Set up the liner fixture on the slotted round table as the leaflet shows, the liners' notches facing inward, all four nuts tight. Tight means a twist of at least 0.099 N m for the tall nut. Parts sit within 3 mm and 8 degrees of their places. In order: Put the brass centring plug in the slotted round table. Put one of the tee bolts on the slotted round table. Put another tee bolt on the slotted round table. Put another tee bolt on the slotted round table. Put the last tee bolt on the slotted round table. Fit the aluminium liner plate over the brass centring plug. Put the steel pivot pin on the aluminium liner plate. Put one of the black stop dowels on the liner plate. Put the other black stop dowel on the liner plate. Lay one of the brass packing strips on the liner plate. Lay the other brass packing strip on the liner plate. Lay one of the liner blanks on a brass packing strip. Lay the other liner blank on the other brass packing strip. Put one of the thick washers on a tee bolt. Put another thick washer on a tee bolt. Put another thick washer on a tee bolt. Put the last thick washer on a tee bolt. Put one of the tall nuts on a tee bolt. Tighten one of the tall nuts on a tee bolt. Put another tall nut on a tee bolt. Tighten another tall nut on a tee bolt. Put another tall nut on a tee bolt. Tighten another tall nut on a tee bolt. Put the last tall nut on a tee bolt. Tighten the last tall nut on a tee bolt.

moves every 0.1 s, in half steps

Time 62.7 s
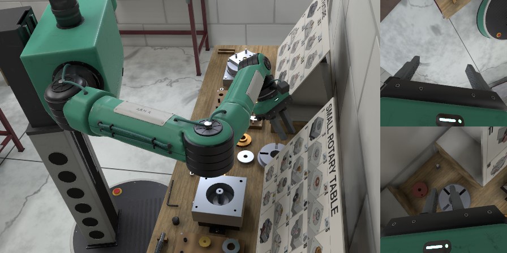C542 R547700450539582458427500432027e489641388 L486679654500600499415500447102e395642665

R566554458 L493494512
R558552462
R545542467
R529534473
R515522480 L499496497
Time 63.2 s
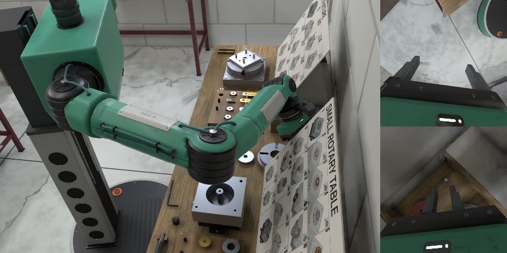C542 R561713441539582458427500432027e489646389 L485678656500600500415500447102e394642665

R506518485
R502510490
hold
hold
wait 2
R497498497
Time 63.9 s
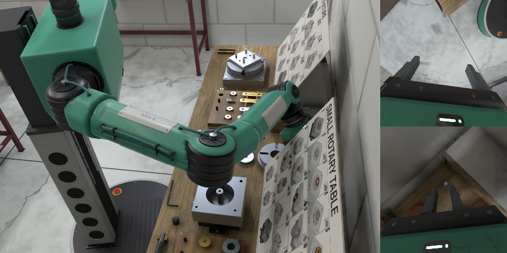C542 R563715439539582458427500432027e489648388 L485678656500600500415500447102e394642665

R498498495
R498498495 L498496495
hold
hold
L498498499
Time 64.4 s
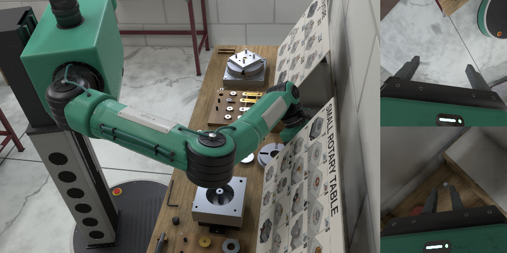C542 R563715439539582458427500432027e489648388 L485678655500600500415500447102e394642665

R499500497
R500510489
R499520482
R502526479
R505526483
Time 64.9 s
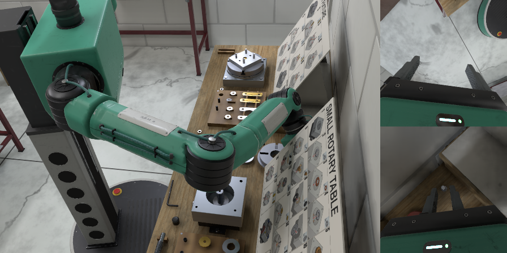C542 R563720436539582458427500432027e488649387 L485678656500600500415500447102e394642665

R506520487
R504512491
R502506496
hold
R498498499
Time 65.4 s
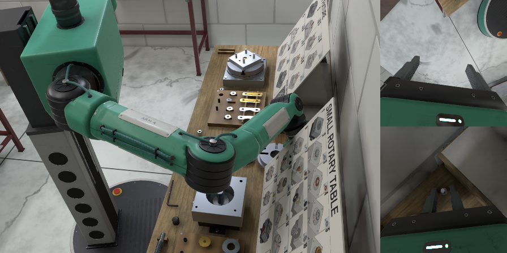C542 R565723434539582458427500432027e488651387 L485678656500600500415500447102e394642665

R499498497500500500473
hold
hold
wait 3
R493486501
R489472506
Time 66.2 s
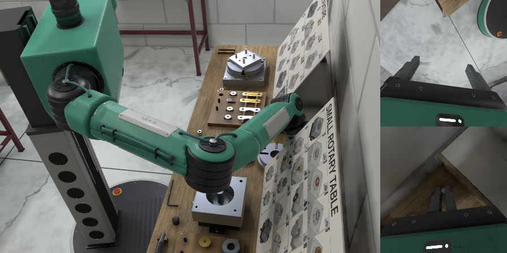C542 R565722434539582458427500432009e488651387 L485678656500600500415500447102e394642665

R485458515
R476450525
R463440536
R449436543
R433442545
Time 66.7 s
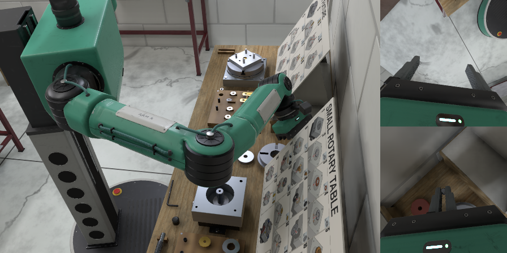C542 R556708442539582458427500432009e488645386 L486678656500600500415500447102e394642665

R421452547
R412458549
R411458551
R413462556e517464527
R416468564e525434548 Le504500500
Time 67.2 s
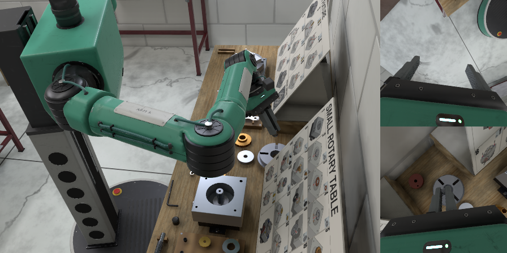C542 R534696456540582458427500431008e490638389 L485678656500600500415500447102e394641665

R421472568500494500500e524416560
R425476573500488500500e522426566
R436476579502480501500e519432571
R447480588501474503500e521442579
R465484598499472502500e524464586
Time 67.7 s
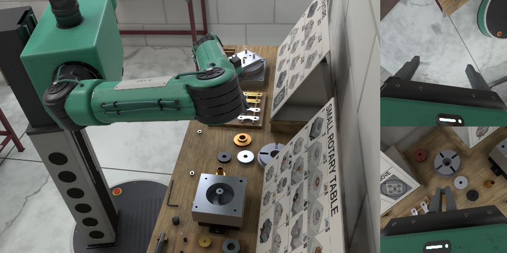C542 R516690477545582464438500422008e495619407 L485678656500600500415500447102e395642665

R484492604500472500500e526488587
R500498607502470501500e523500584
R511498607502470501500
R517498607502470501500
R521496609503470499500
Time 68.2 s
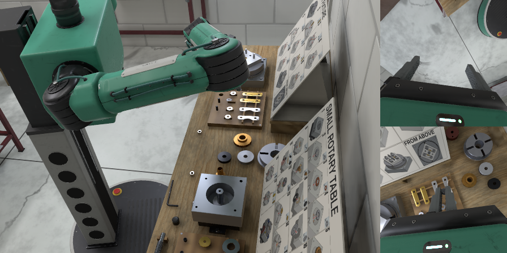C542 R515689506552582477460500408008e500618430 L486678656500600500415500447102e395642665

R522494607501470498500
R522492605501470498500
R520496606503470499500
R520500606503470499500
R519500604501468498500
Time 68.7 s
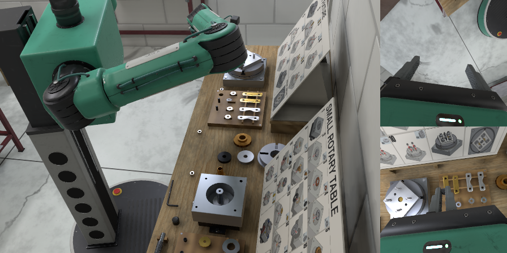C542 R521689535557582492487500401008e501619450 L485678656500600500415500447102e394642665

R518500601500470500500e498528565
R518504606500472500500e497538568
R522508607503474499500
R521514594503482499500
R516526574501490498500
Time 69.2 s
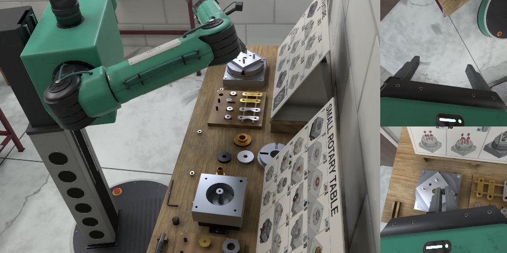C542 R525690561557582505509500400008e499627469 L486678656500600500415500447102e395642665

R509538539
R505546509503498499500
R501538494
R499522493
R497508497
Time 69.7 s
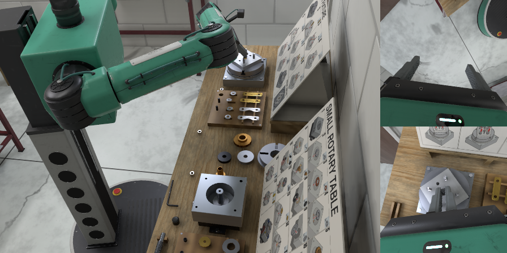C542 R527701568557582507512501401008e498633474 L486678655500600500415500447102e395642665

hold
hold
hold
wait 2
R498498499
R497500501
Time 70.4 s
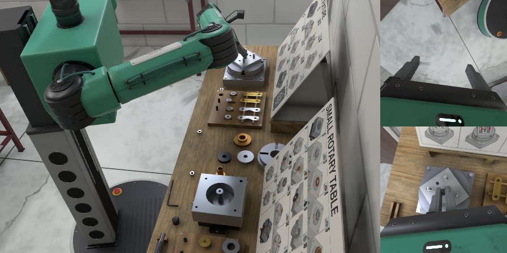C542 R527701568557582507512501401008e498633474 L485678656500600500415500447102e395642665

R498504504
R499506502
R499506497
R497504497
R499504497
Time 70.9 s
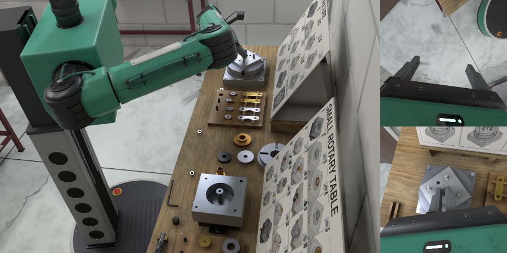C542 R527703569557582507512501401008e498634474 L485678656500600500415500447102e395642665

R499502497
hold
hold
R499500497500500500514 L499488487500500500460
R497496497500500500510 L500480470500500500460
R497484497 L503490442500498500460
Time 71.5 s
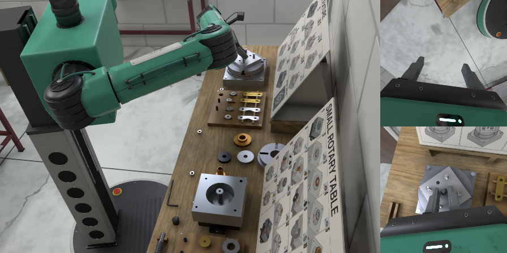C542 R527703569557582507512501401022e498634474 L486676653500600500415500447073e396642665

R498466495500500500508 L505506417500496500460
R494452482 L507520403500496500472
R489448465499500502500 L507526397500494500500
R479460437498500504500 L505528391500494500500
R472474412499500506500 L503526390500494500500
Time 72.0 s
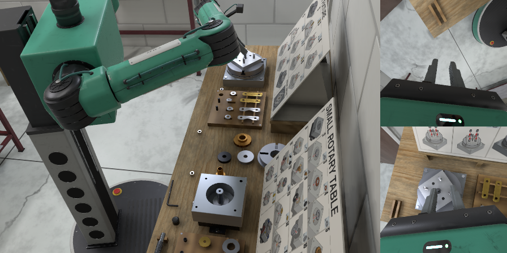C542 R525694564556582507512500401030e499627467 L488681631500600500418500443026e405642665

R471482396499502508500e509488447 L501526392498494499500e555496493
R468486391500502511500e511490403 L502526394498494499500e559494488
R467490390501500513500 L506526398500494500500e571496487
R467492388499502513500 L508528399500494500500
R469494393497502512500 L509522397500494500500
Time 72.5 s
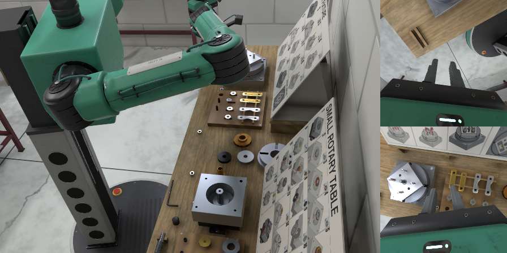C542 R517690533548587506511501401030e502623440 L491689601500600501421501438026e422641663

R471490400499502513500 L505520396498492499500
R467488399498502514500 L505520398498492499500
R465488394498502514500 L504524399500494500500
R467490394499502513500 L504524399500494500500e593504455
R472490397497502512500 L501526400498494499500e589502449
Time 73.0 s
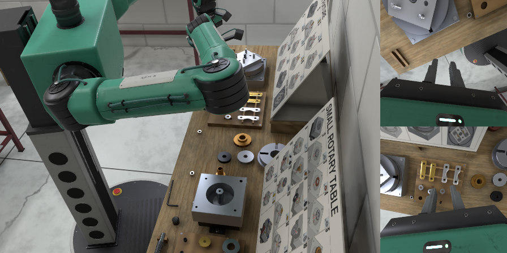C542 R511687509539592505510501401030e498622412 L493695576500600500425500434026e447643653

R472492397497500512500 L499526400498494499500
R471496396498500514500 L500528398500494500500
R472494397499502513500 L503526397500494500500
R472492397499502513500e439504404 L506526394500494500500
R468488397499502513500 L506528394498494499500
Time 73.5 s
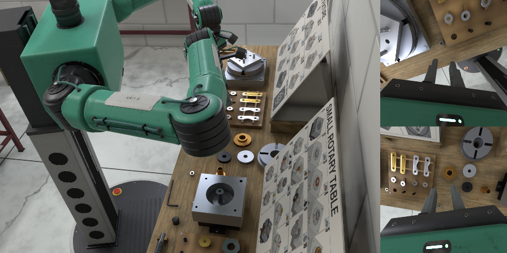C542 R504685479527596503509501400030e485623385 L495704546500600500430500429026e471646635

R465486398499502513500 L506530398498494499500
R466486396497502512500 L508532416e554516425
R466486396497502512500 L507532438e538514442
R467488399498500514500 L502528466
R468490402498500514500e405518431 L500522485
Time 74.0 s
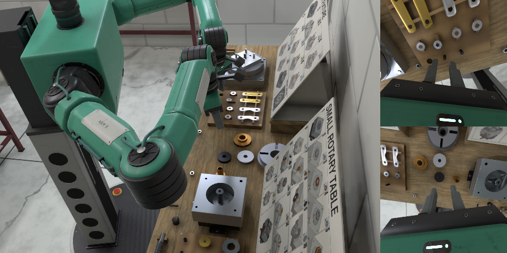C542 R496683453518598502508500400030e462627360 L498712527500600500431500427026e484651618

R470488402497502512500 L499512497
R470486402497502512500 L497504501
R470490398499502513500
R469494395499502513500
R467494394497502512500
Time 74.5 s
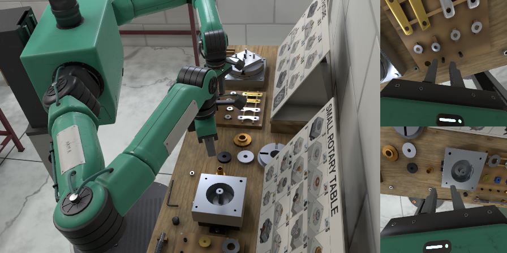C542 R488680423505600501507501400030e434634345 L498714525500600500431500427026e484652617

R466492401496500509500
R473490417498500506500
R480490435
R487492453
R490496472
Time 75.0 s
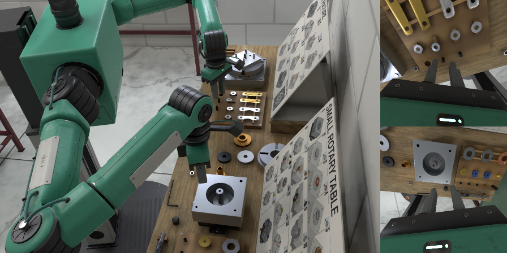C542 R483678402501600501507501400030e414641341 L498714525500600500431500427026e484652617

R493498486
hold
R499498502499500502500
hold
hold
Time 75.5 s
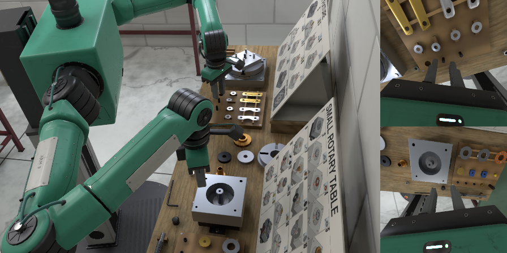C542 R482678400500600500507500400030e413641341 L498714526500600500431500427026e484652617

hold
hold
R497496503 L498498504
R498496506 L498500506
hold
hold
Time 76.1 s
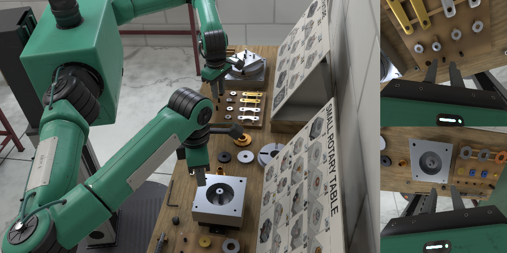C542 R482678401500600500507500400030e413641341 L498714526500600500431500427026e484652618

hold
L498508499
L498518499
L497524501
L497524503
L497518501
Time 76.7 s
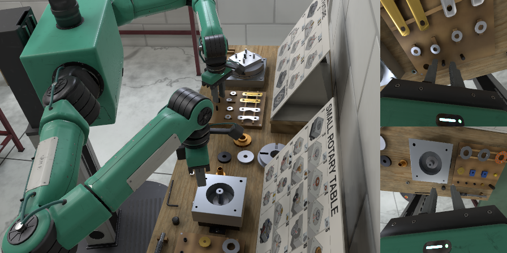C542 R482678401500600500507500400030e413641341 L498719526500600500431500427026e484655617

L499512502
L497506501
hold
hold
L499498502501500498474
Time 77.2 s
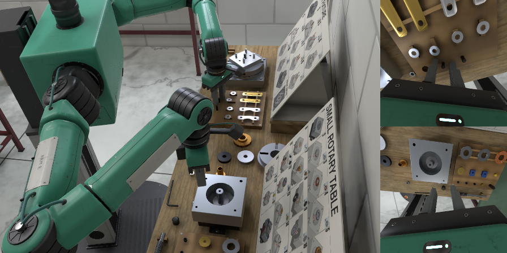C542 R482678401500600500507500400030e413641341 L498721526500600500431500427026e484656617

hold
L497498501500500500500
hold
hold
hold
L497486501
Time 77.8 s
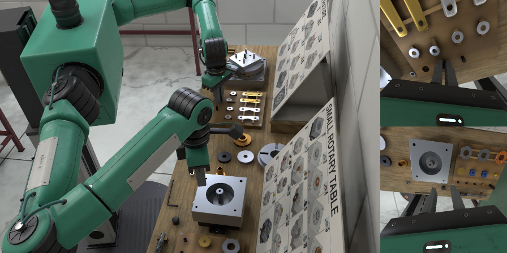C542 R482678401500600500507500400030e413641341 L498721526500600500431500427007e484656617

L498474504
L502462510
L508456521500502500500
L522452540500508500500
L536450559500512500500
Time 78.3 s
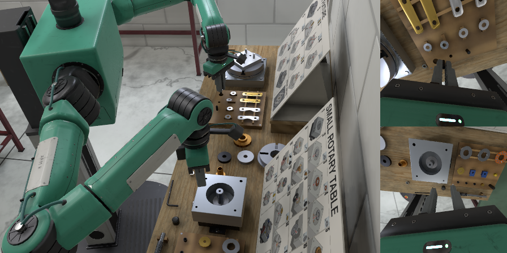C542 R482678400500600500507500400030e413641341 L501710532500600500429500430007e482650621

L544452571500514500500
L545456574500516500500
L544458575500516500500
L545454578500516500500
L545456578500514500500
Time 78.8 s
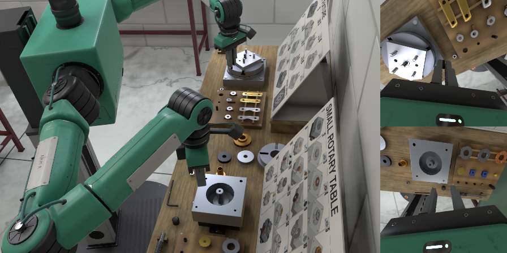C542 R482678401500600500507500400030e413641341 L513698552500600500419500441007e472644634

L544462575500514500500
L538476564501512498500e478484521
L530492552
L515514530500502500500
L503530512500502500500
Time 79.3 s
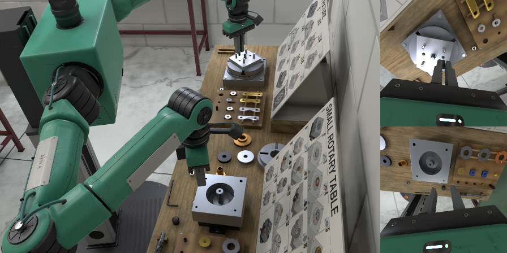C542 R482678401500600500507500400030e413641341 L521696565500600500415500447007e466642640

L497530503
L496520500
L497508501
hold
hold
L497500501
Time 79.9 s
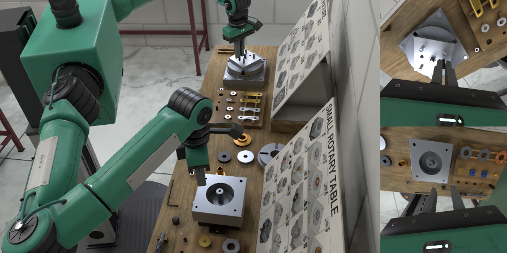C542 R482678401500600500507500400030e413641341 L521700565500600500415500447007e466644640

L497504501
L497506501
L497508501
L497508501
L497508501
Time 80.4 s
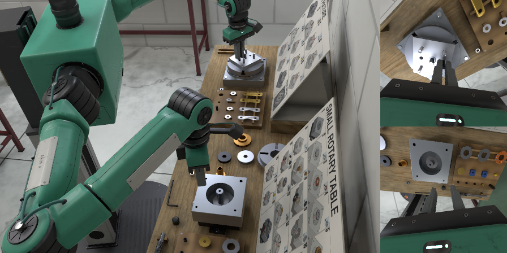C542 R482678401500600500507500400030e413641341 L521702565500600500415500447007e466645640

L497508501
L497510503
L497508503
hold
hold
L497500501500500500514
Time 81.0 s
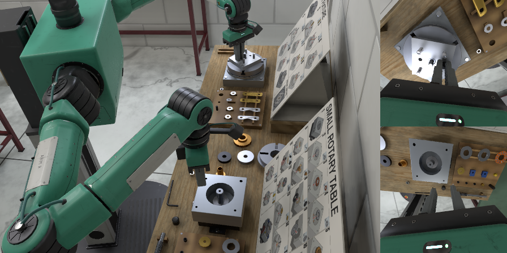C542 R482678401500600500507500400030e413641341 L521704565500600500415500447007e465646641

L497500501500500500509
hold
hold
L498490499
L498476499
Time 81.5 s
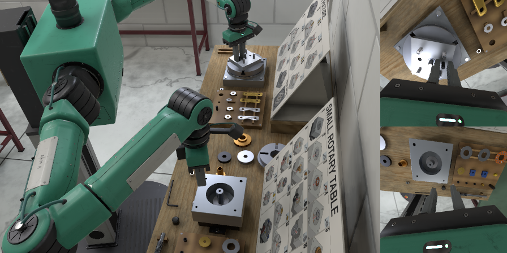C542 R482678401500600500507500400030e413641341 L521704565500600500415500447016e465646640

L497462497500500500510
L496454489
L485466474
L472490453
L460512435e532502470
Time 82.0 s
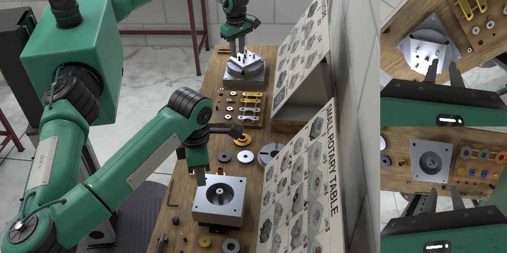C542 R482678401500600500507500400030e413641341 L518696559500600500415500447026e468643638

L455522422e539502460
L455524418e542508453
L452528419
L452528419
L451526416
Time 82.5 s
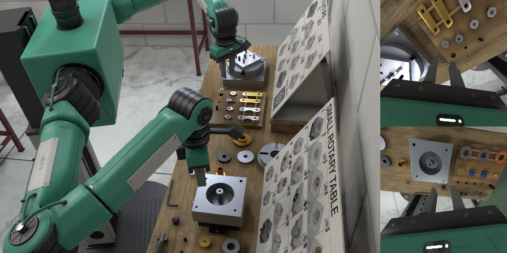C542 R482678400500600500507500400030e413642341 L508702540500600500415500447026e479645626

L452530419
L453534426
L460532437
L467528451
L477522466
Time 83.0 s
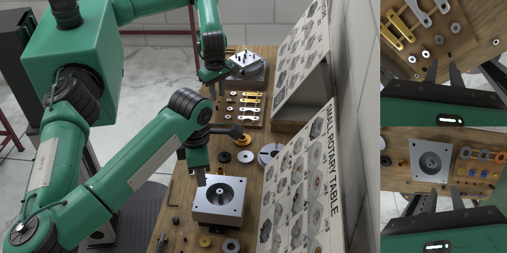C542 R482678400500600500507500400030e413642341 L496712518500600500415500447026e488651610

L489518485
L498514495
hold
L497500501500500500500
hold
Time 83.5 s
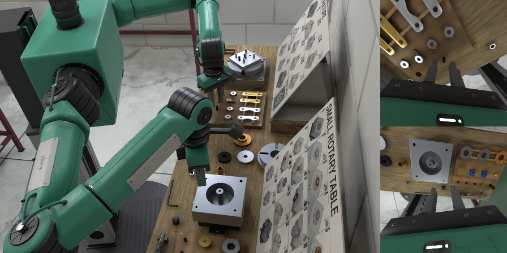C542 R482678401500600500507500400030e413642341 L495715515500600500415500447026e489653608

hold
L499506502
L499514502
L497520501
L497520501
